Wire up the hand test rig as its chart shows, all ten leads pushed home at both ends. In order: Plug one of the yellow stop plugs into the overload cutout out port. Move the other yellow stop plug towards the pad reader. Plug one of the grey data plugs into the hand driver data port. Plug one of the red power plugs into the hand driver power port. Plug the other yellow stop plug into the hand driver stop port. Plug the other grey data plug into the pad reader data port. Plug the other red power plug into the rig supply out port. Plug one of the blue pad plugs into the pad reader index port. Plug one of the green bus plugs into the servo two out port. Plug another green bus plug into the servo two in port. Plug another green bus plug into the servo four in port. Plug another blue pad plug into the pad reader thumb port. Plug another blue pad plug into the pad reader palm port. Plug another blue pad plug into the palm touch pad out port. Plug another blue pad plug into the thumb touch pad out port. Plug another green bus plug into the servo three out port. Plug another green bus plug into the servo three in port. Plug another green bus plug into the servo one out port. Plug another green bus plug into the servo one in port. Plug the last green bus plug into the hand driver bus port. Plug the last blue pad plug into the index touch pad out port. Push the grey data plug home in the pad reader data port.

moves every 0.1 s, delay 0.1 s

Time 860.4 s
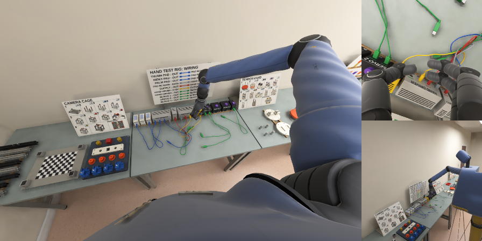C553 R543696412500600499424499435021t500477659i515521661m485522661e626554370 E488552

R550501510501495500500
R551502509500496500500e532509478
R551502509500496499500
R550505510500495499500
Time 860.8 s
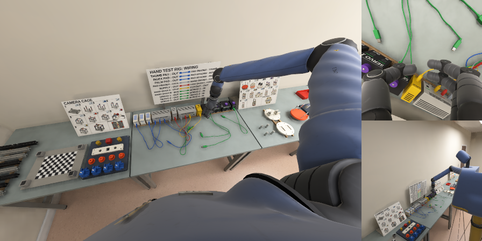C553 R565695417500600500429499429021t500477659i515521661m485522661e641554361 E488552

R547509512501495500500
R547518512500496500500
R547520513500496499500
R546520514501495499500e505509495
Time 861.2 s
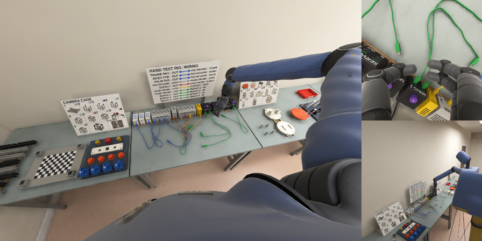C553 R587699423499600499435499424021t500477659i515521661m485522661e649556354 E488552

R542519514501495500500
R530523510
R517527506501499499500
R507521504
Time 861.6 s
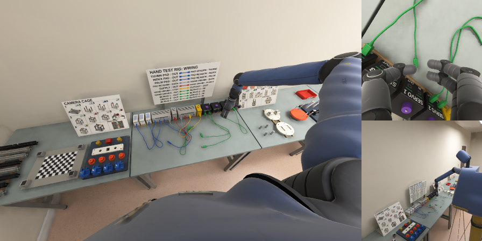C553 R605712429499600498440498420021t500477659i515521661m485522661e650562353 E488552

R501513501
R500505499
R500500498501500500500
hold
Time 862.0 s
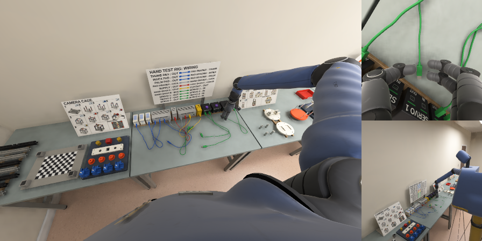C553 R607719430500600499440499420021t500477659i515521661m485522661e649566354 E488552

R499498499
hold
hold
hold
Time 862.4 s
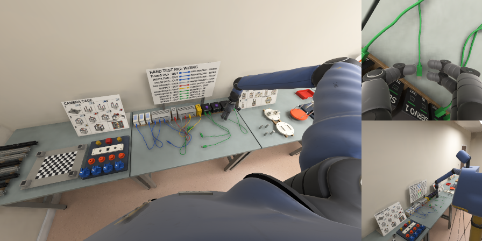C553 R607720430500600499440500420021t500477659i515521661m485522661e649566354 E488552

hold
R499497499
hold
hold
hold
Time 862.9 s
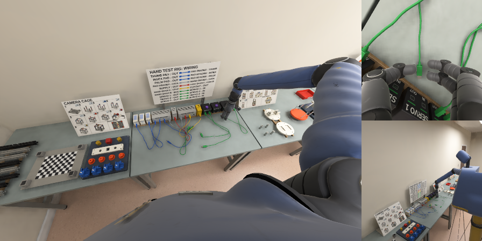C553 R607719430500600500440500420021t500477659i515521661m485522661e649566354 E488552

R498500503501497500500
R498502506501494500500
R499505504
R500507500
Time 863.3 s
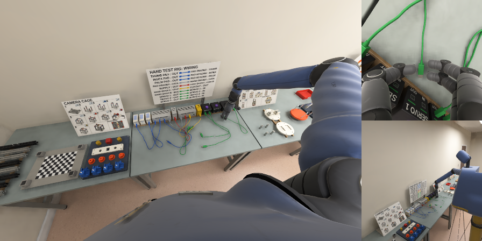C553 R607720432500600500444500417021t500477659i515521661m485522661e648567355 E488552

R500506499
R499503499
hold
hold
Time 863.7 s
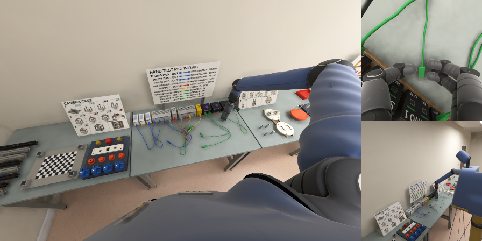C553 R607724432500600500444500417021t500477659i515521661m485522661e647569355 E488552

hold
R499501498
R499502498
hold
hold
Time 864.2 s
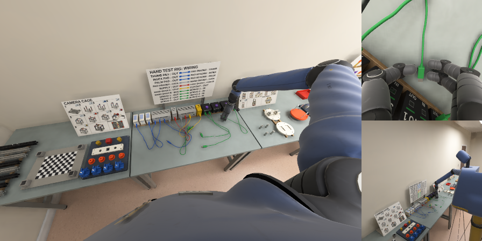C553 R607724432500600500444500417021t500477659i515521661m485522661e646569355 E488552

hold
Rt500507500i500494500m500494500
hold
Ri500494500m500494500
Rt500504500i500494500m500494500
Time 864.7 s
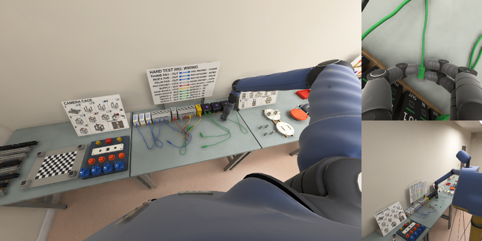C553 R607724432500600500444500417011t500483659i515516661m485517661e646569355 E488552

Rt500498500i500494500m500499500
Ri500494499m500500499
Rt500500499i500499499m500498499
Rt500504498i500500499m500496498
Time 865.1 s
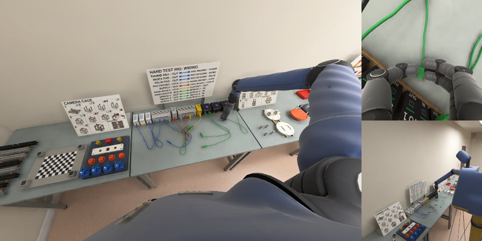C553 R607724432500600500444500417008t500482659i515510660m485515660e646569355 E488552

Rt500506497i500499498m500495498
Rt500506497i500497498
Rt500504498
Rt500505498
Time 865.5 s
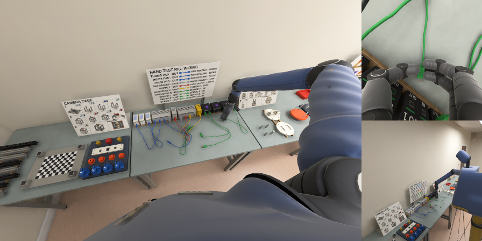C553 R607724432500600500444500417006t500484658i515511659m485514660e646569355 E488552

Rm500495498
R499498499
R499495498t500506497i500497499m500494497
R500491498500501500500m500493497
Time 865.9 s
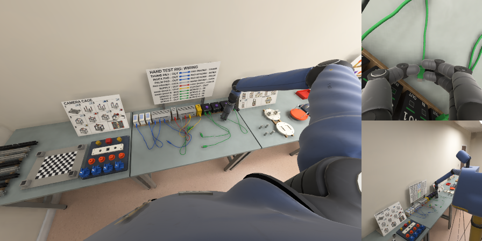C553 R607724432500600500444500417004t500485659i515508658m485514661e646569355 E488552

R502486498500503500500t500507496i500497499m500492496
R505483498500507500500
R508481497500512500500
R510483497500514500500
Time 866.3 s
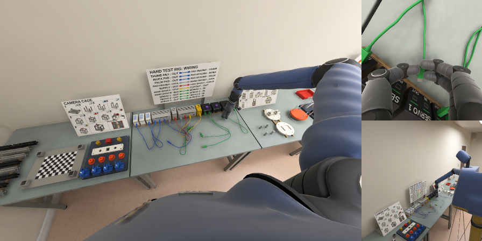C553 R609719431500600500438500422002t500485659i515505657m485515661e649567353 E488552

R510487498500515500500
R511491501499515500500
R512494503499515500500e499501501
R512496504500515500500
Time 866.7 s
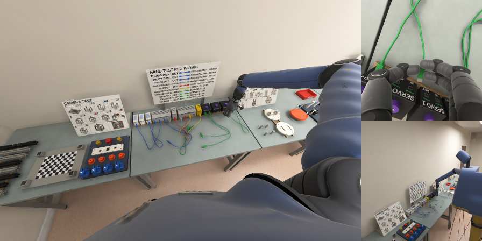C553 R613714432500600500422500438002t500485659i515505657m485515661e653566350 E488552

R512496504500514500500
R511497505500514500500
R508500507500514499500
R504502510500513499500
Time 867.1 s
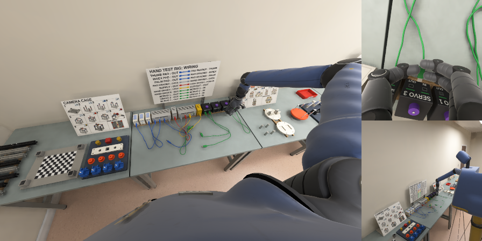C553 R619712434500600500410500457002t500485659i515505657m485515661e654565349 E488552

R501504513501510500500
R498504512501506500500
R498501508
R499499503
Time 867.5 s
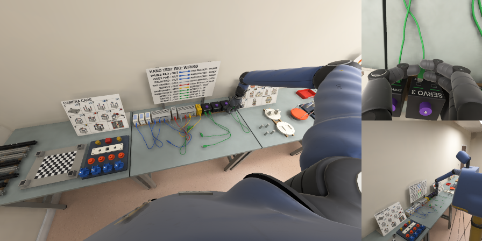C553 R619715440500600500405500469002t500485659i515505657m485515661e650568352 E488552

hold
hold
hold
Rt500506497m500491495
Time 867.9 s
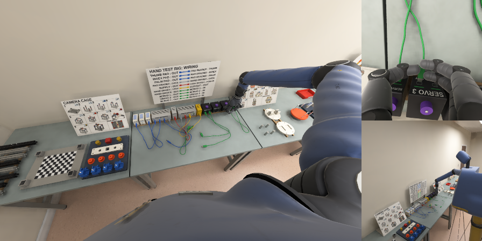C553 R619715441500600500405500469002t500485659i515505657m485515661e650569353 E488552

hold
hold
R498498500
hold
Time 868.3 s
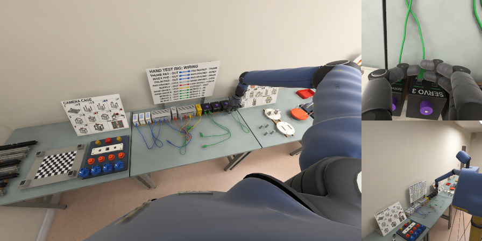C553 R619715441500600500405500469002t500485659i515505657m485515661e650569353 E488552

R498498501
R498498501
hold
hold
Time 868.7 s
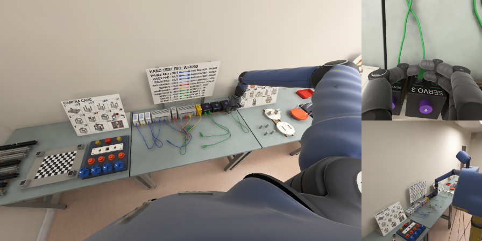C553 R619715441500600500405500469002t500485659i515505657m485515661e649569353 E488552

hold
R500497498
R501496498
hold
hold
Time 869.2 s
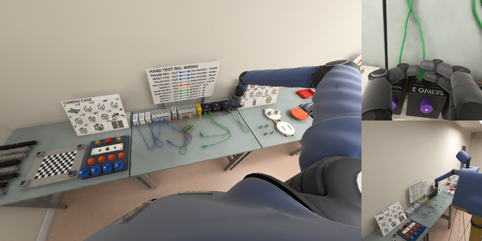C553 R619714441500600501405500469002t500485659i515505657m485515661e649568353 E488552

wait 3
R499498499t500508496i500498499m500488494
Rt500509495
R499498500i500497499m500487493
R499498500t500509495
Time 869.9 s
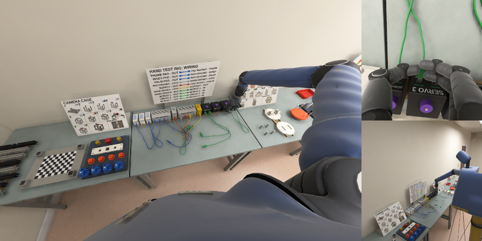C553 R619714441500600500405500469001t500485659i515503657m485515661e649568353 E488552

R499498501
R499498501
hold
R498498500
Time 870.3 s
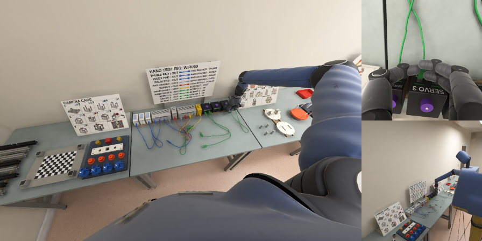C553 R619714442500600500405500469000t500485659i515502656m485515661e649569354 E488552

hold
R499498501
hold
R499498501
